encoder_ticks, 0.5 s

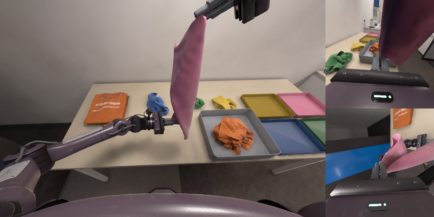R joints 136 56 -100 97 -42 64 0, 455 -85 695, -4 86 -50, 2 -50 -87, 2. L joints 41 41 -73 96 -13 24 44, 474 -70 244, 16 -98 -13, -99 -16 0, 3. Torso joints 850. Base. Head 0 50. Camera 133 -1 762, 64 0 -77, 0 -100 0
3601,2686,912,3147,1568,2782,2052,2,2513,2516,1213,3141,1897,2318,2553,3,850,0,0,2048,2049,2618

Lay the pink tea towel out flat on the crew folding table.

3619,2725,878,3191,1487,2728,2087,0,2567,2599,1221,3205,1810,2279,2584,4,850,0,0,2048,2048,2618
